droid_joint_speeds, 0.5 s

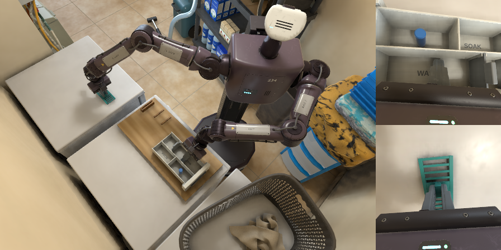R joints 35 112 -102 60 -33 45 12, 37 -792 17, 0 0 -100, -74 67 0, 11. L joints 84 -18 -102 78 -49 -27 135, 399 -307 41, 35 -49 -80, -71 -69 11, 0. Torso joints 710. Base. Camera 755 -295 1149, -44 0 -90, -7 100 3

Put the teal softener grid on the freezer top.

[0.00, 0.00, 0.00, 0.01, 0.00, 0.00, 0.00, 0.64, 0.00, 0.00, 0.00, 0.00, 0.00, 0.00, 0.00, 1.00, 0.000, 0.000, 0.000, 0.000]
